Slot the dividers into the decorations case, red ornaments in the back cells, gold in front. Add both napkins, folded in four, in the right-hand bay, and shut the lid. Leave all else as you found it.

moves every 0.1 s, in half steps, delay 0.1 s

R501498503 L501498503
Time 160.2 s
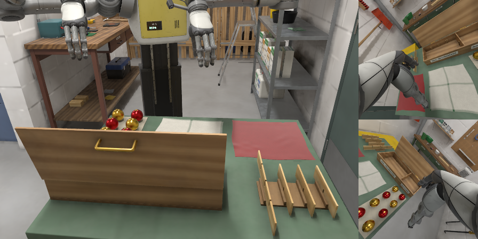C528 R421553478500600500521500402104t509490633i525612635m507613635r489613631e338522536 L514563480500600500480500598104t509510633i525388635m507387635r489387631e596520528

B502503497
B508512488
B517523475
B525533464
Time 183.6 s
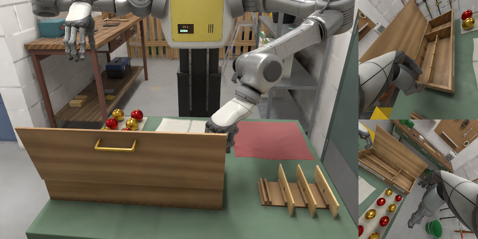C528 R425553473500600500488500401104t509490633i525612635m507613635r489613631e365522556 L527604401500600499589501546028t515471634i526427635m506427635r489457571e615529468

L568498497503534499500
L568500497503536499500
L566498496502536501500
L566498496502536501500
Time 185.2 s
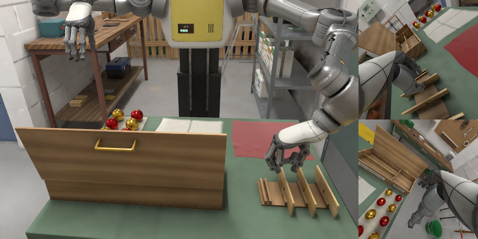C528 R425553473500600500488500401104t509490633i525612635m507613635r489613631e365522556 L566615398500600500599500487026t515471634i526428635m506428635r489457571e617541470

hold
L501506503t500499500i500501500m500501500
L499516502t500496499i500502500
L498528504500498500500t500499500
L498534504t500499500
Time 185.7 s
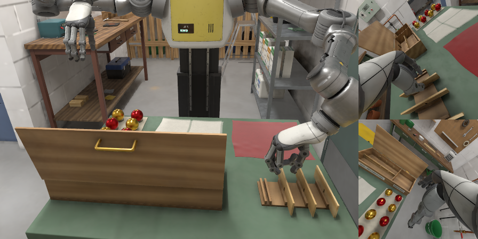C528 R425553473500600500488500401104t509490633i525612635m507613635r489613631e365522556 L566617398500600500599500487023t515469634i526429635m506429635r489457571e616543470

L500530504t500494499i500503499m500503499r500500499
L501520503t500499500i500501500m500501500r500500501
Lt500497500i500502500r500500501
L501500503499500502500t500491498i499505499m500504499r500500498
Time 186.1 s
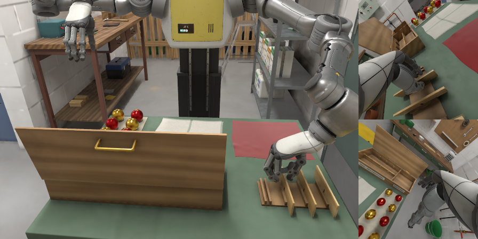C528 R425553473500600500488500401104t509490633i525612635m507613635r489613631e365522556 L566623398500600500599500488018t516466634i526432635m506431635r489457571e614546470

Lt500501500i500501500m500499500r500500499
Lt500495499i500503500m500503500r500500499
Lt499504501i501499501m500499501r500500502
Lt500499501i500503500m500503501
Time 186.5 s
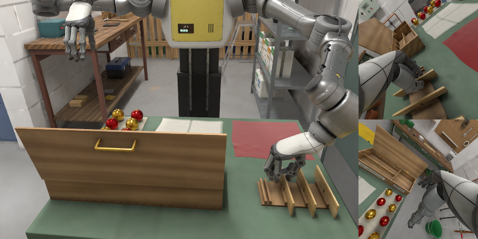C528 R425553473500600500488500401104t509490633i525612635m507613635r489613631e365522556 L566623398500600500599501488013t516462633i525434635m506432635r489457570e614546470

Lt500499501i500504500m500504500r500500501
Li500505500
Lt501496500i500505500m500505500
Lt501496500i500505500m500504500
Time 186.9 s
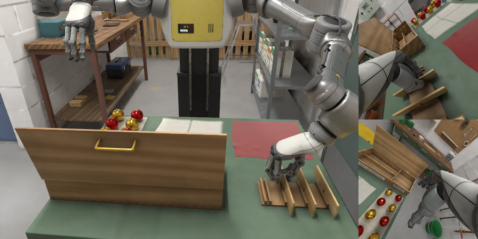C528 R425553473500600500488500401104t509490633i525612635m507613635r489613631e365522556 L565623398500600500599500488008t517461634i526439635m506436635r489457572e614546470

Li500505500m500504500
Lt501496500i500505500m500505500
Lt500501500i500500499
Lm500505500
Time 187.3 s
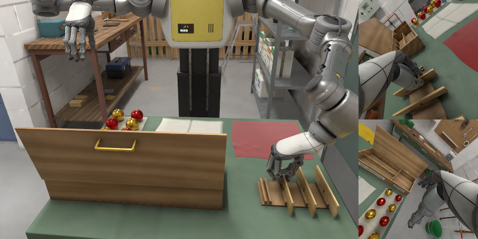C528 R425553473500600500488500401104t509490633i525612635m507613635r489613631e365522556 L565623398500600500599500488001t517459635i526442636m506441635r489457571e614546470

Lt501491497i498506498m500502498r500500499
Lt502481493i498510497m500505496r500500497
Lt503474490i497513496m500507495
Lt503476490m499509495r500500497
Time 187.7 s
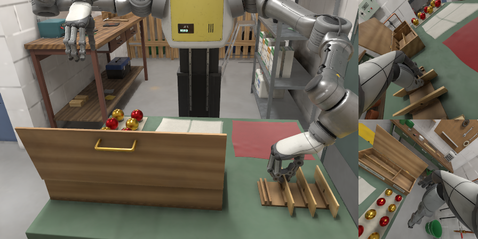C528 R425553473500600500488500401104t509490633i525612635m507613635r489613631e365522556 L566623398500600500599500488000t517458634i526443636m507443634r489457570e614546470

Lt502477491r500500497
Lt502478491i496513495r500500497
L501488503t502478491m500508496r500500497e495490496
L501470503t502478491r500499497
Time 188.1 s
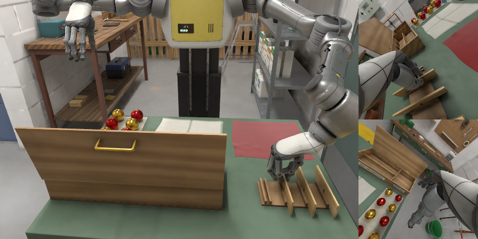C528 R425553473500600500488500401104t509490633i525612635m507613635r489613631e365522556 L565623398500600500599500488000t517458634i526443636m506443634r489457566e614546470

L501444503t502478491r500499497
L502424505t502478491i498513494r500499497
L497416505t502478491r500499497
L491420505t502478491e506456496
